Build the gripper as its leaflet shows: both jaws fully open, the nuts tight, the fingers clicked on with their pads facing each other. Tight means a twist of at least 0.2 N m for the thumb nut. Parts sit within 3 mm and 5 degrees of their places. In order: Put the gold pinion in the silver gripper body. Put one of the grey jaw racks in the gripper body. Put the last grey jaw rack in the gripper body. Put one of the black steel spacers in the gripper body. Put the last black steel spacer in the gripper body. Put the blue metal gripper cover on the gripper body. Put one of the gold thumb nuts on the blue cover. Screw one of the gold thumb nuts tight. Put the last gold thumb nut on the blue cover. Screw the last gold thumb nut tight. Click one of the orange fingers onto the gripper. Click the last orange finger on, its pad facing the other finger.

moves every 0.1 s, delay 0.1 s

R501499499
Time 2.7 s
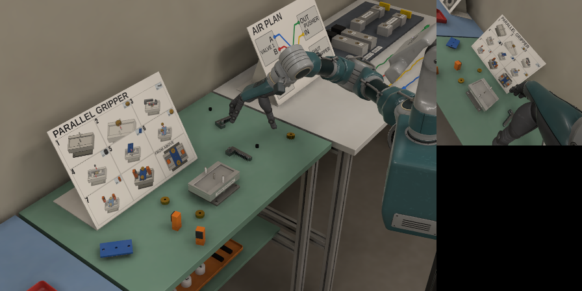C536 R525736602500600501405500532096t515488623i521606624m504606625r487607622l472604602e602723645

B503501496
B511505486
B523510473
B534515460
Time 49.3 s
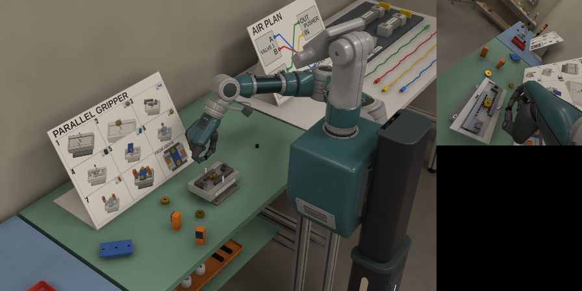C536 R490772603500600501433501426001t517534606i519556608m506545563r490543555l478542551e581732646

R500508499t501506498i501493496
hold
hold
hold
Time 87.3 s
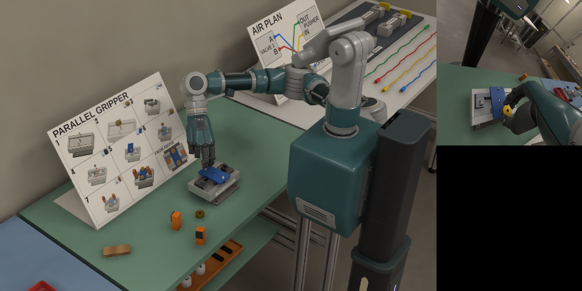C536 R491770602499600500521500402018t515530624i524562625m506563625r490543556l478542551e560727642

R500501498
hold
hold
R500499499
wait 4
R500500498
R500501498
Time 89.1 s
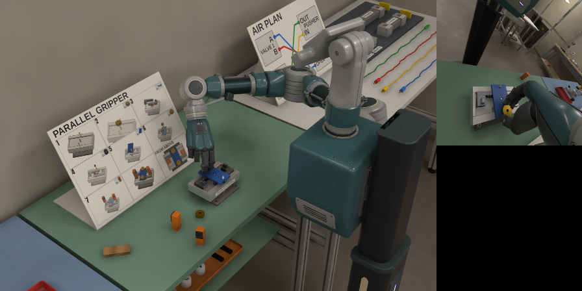C536 R491772602499600500521500402018t515530624i524562625m506563625r490543556l478542551e560728641

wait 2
R500500499500511500500
R500500499500524500500
R501500499500538500500
R500500499500548500500e540499512
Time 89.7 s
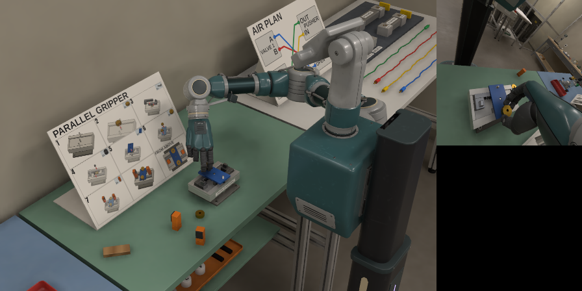C536 R491773602500600500505500400018t515530624i524562625m506562625r490543556l478542551e564729643

R500500499500552500500
R500500499500552500500
R500500499500549501500
R500500499500545501500
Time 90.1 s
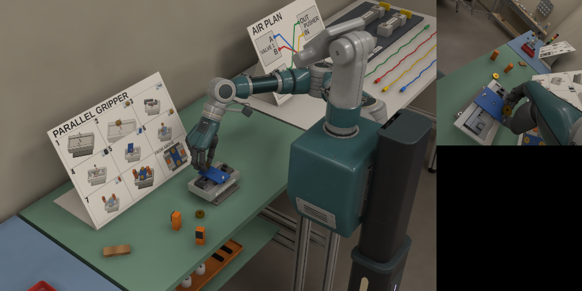C536 R491773602501600501437501423018t515530624i524562625m506563625r490543556l478542551e580728647

R500500499500544500500
R500500499500544500500
R500500499500544500500
R499500498500547500500
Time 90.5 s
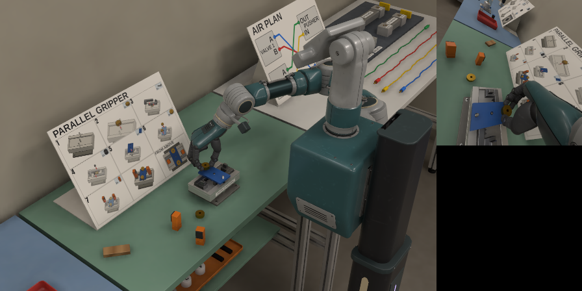C536 R491773602500600501402501478018t515530624i524562625m506563625r490543556l478542551e585727648

R499500499500552499500
R499500499500554499500
R499500499500554500500
R499500499500555499500e450509481
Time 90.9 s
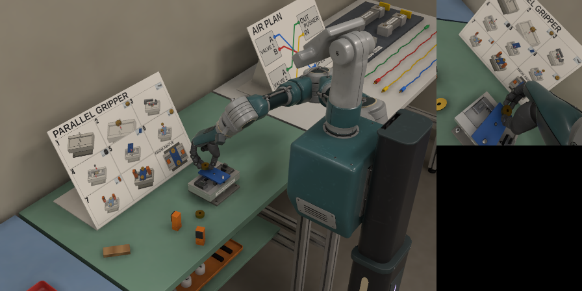C536 R491772602501600500413501550018t515530624i524562625m506563625r490543556l478542551e573732645

R500500499500554499500e449489482
R500500498501544498500e457471488
R500500499501532498500e468462492
R500500499501519499500t503515496i499493498m500491497e482472496
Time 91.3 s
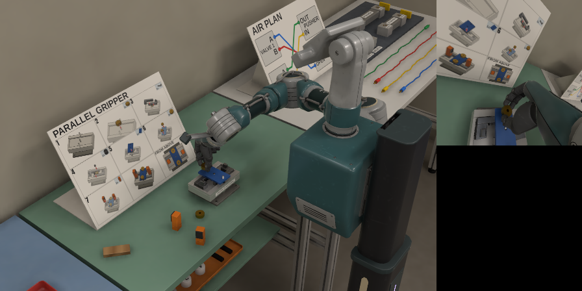C536 R491772602500600499470501595018t514530624i524562625m506563625r490543556l478542551e554729638

hold
hold
R500500499
Rt502513496i499495498m500493497
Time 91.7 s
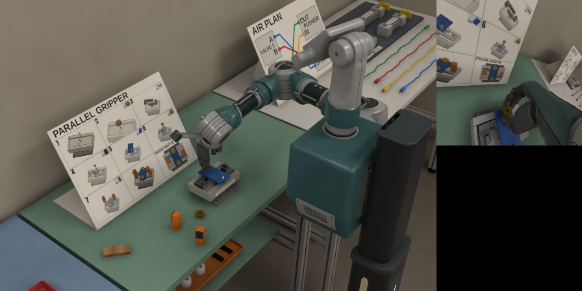C536 R491772602500600500486500599018t514529624i524561625m506562625r490543556l478542551e549722637

R500499499t501505499i499498499m500497499
Rt500499500i500501500m500501500e500493501
Rt500499500i500501500m500501500
R501499499500499500500t500499500i500502500m500502500
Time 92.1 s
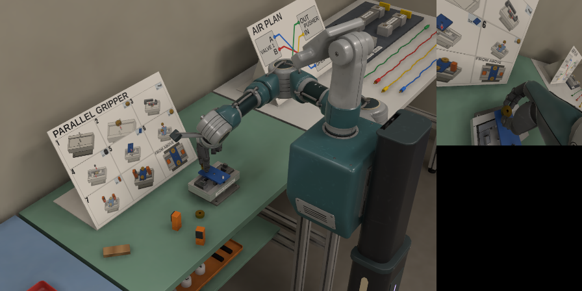C536 R490772602500600500486500599021t514527624i524562625m506563625r490543556l478542551e549721637

R501499499500490500500t500499500i500503500m500502500
R500499499500477500500t500495500i500506500m500506500r500499501l500500501
R500500499500462500500t501495500i500506500m500506500r500498504l500498504e529487516
R500500499500451500500t501497500i500505500r500499503l500499503
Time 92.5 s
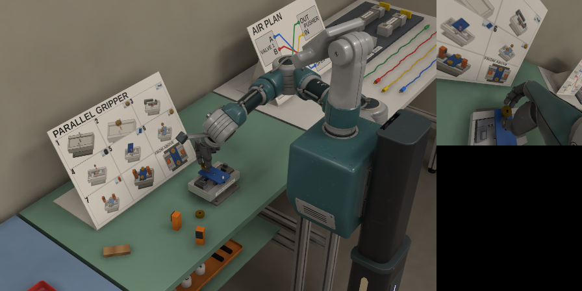C536 R490772602501600500463500593029t514524624i524567625m506568625r490543556l478542551e552719639

R501499499500445500500r500499506l500499504
R501499498500444501500l500500503e553491517
R501499498500447501500r500500504l501498505
R501499498500450501500r500500502
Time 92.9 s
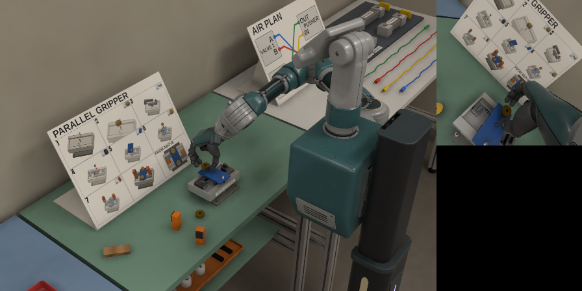C536 R491772602501600501408501539034t515522624i524571625m506571625r490541563l478540556e571714647

R500500499499454501500r500500502
R499499500499460501500
R500499500499463501500r500499501
R500499500500464500500r500499501
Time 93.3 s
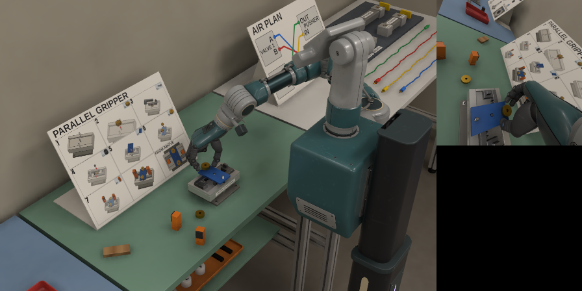C536 R491773602501600501403501475034t515522624i524571625m506571625r490541565l479539559e583711649

R499499500500464500500e495500500
R499499498500464501500e489502499
R500500498500462501500
R501500499500456500500
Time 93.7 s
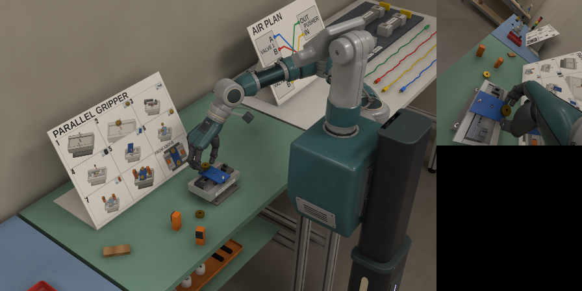C536 R491772602500600501429501429034t515522624i524571625m506571625r490540566l479539559e581711649

R501500499500450500500e468514493
R500500498500446500500
R500499498500444500500e453505485
R500500498501443499500
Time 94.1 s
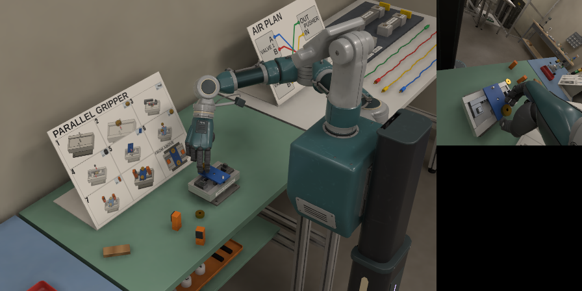C536 R491772602499600500496500400034t515522624i524571625m506571625r490540566l479539559e569716646

R501500499501443500500e451499478
R501500499501443500500
R501500500502446500500e463492478
R500500499502456499500e470483481
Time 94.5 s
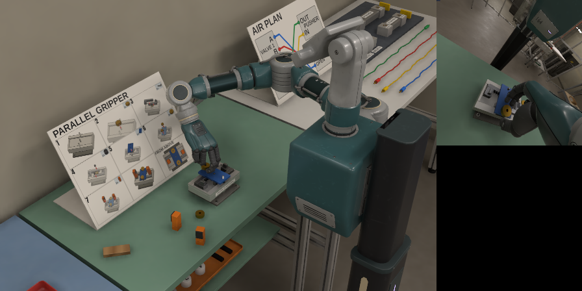C536 R491772602498600498572500430034t515522624i524571625m506571625r490540566l479539559e550716638

R500499499502469499500e479479485
R500499500502483500500
hold
hold
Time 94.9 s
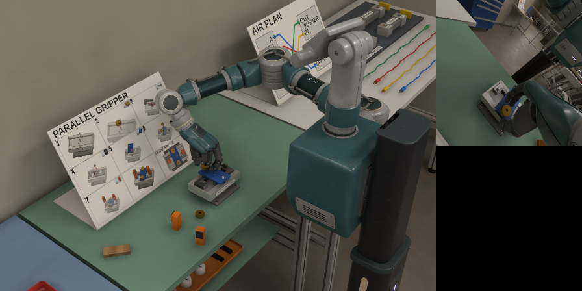C536 R491772602499600499593500463034t515522624i524571625m506571625r490540566l479539559e541710632

hold
hold
R501500499t500503500i500498500m500496500
R501501499t500505500i500496501m500495500
Rt500505500m500495500
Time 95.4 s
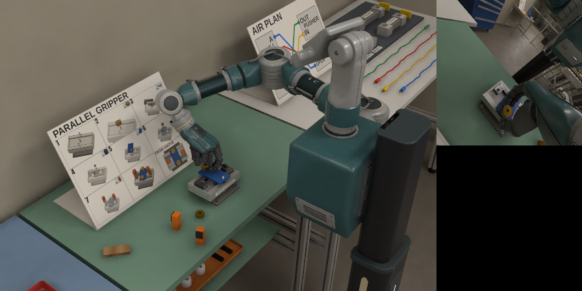C536 R491772602499600500593501463030t515524624i524570625m506569625r490540566l479539559e541710632

Rt500504500i500495500m500495500
Rt500504500i500493500m500495500
Rt500504500i500494500m500499500
Rt500499500i500494500
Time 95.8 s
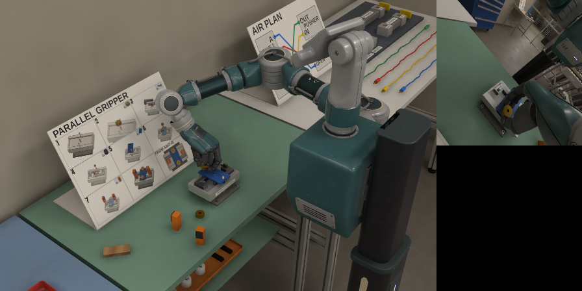C536 R491773602499600499593501463021t515528625i524563626m506564626r490540566l479539559e541710632

R500500499500502500500t500504499i499497499m500496499
R500500499500512500500t501512497i499494498m500492497r500500498l500501498
R500500499500524500500t502517495i498492497m500491496r500500497l501500497
R500499498500539500500r500500497l501501497e521502515
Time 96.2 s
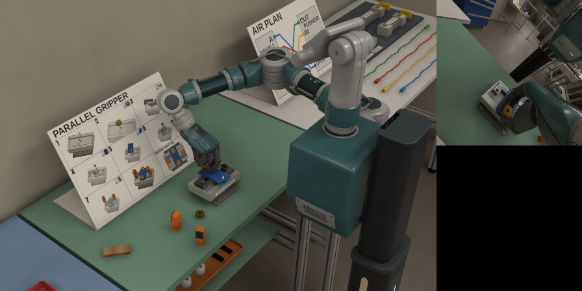C536 R491773602499600500588500452018t514529624i524561626m506563626r490540565l478539558e542710633

R500499498500550500500t502516495i498492497m500491496r500500497l501501497
R500499499499555500500r500500497e538501523
R500499499499556500500t502517494i498490496m499490496r500500497l500500498
R500499499500557501500t502519494i498489497m499489496r500500497l500500498e546497520
